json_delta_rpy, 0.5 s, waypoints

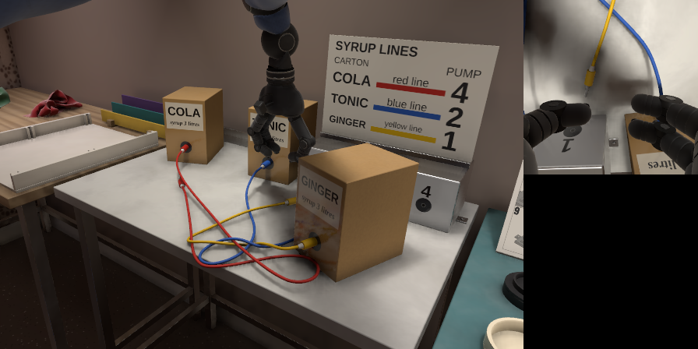R 839 65 959, 9 2 -100, -26 96 0, 40, tips 0 -32 159, 15 31 160, -15 31 160. Base. Camera 312 -643 1295, 51 76 -40, 84 -55 2

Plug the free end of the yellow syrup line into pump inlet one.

{"arm": {"position": {"x": 4.5, "y": -40.5, "z": -45.8}, "rotation": {"roll": 0.0, "pitch": -0.8, "yaw": -10.2}, "thumb": {"thumb_x": 0.0, "thumb_y": 0.1, "thumb_z": 0.0}, "index": {"index_x": 0.0, "index_y": 0.2, "index_z": 0.0}, "middle": {"middle_x": 0.0, "middle_y": -0.3, "middle_z": 0.1}}, "base": {"forward": 0.0, "left": 0.1, "turn_left": 0.0}}
